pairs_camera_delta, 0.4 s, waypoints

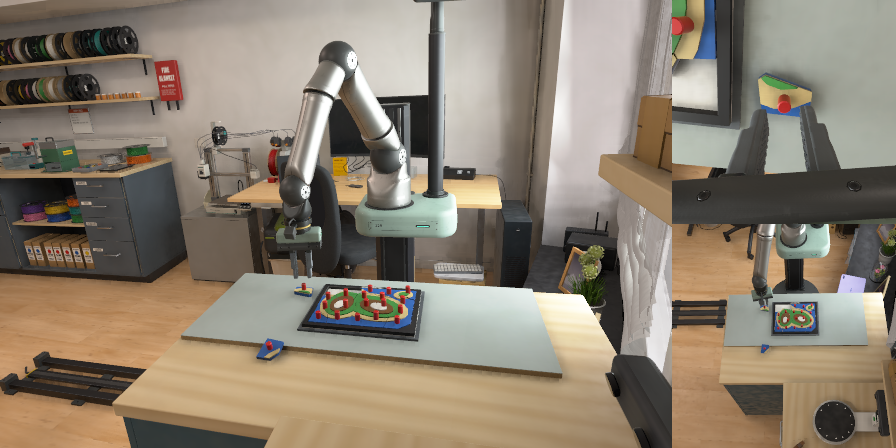R -88 129 1138, 6 95 32, -100 5 6, 25. Base. Camera 544, -6 -95 -31

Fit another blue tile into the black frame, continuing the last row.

position x=+1 y=+29 z=+8 | base forward=+0 left=+0 turn_left=+0.0
